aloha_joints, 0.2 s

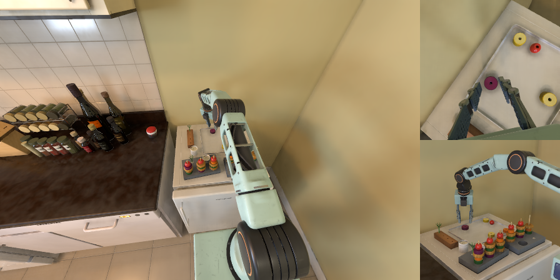R joints -3 70 8 45 -23 56 56, 769 16 67, 21 -18 -96, -65 -76 0, 49. Torso joints 430. Base. Camera 0 125 718, 69 -8 -72, -12 -99 0
[-0.047, 1.218, 0.138, 0.779, -0.398, 0.979, 0.983, 0.35, 0.430, 0.000, 0.000, 0.000]

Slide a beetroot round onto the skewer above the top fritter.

[-0.046, 1.217, 0.137, 0.782, -0.399, 0.976, 0.984, 0.35, 0.430, 0.000, 0.000, 0.000]
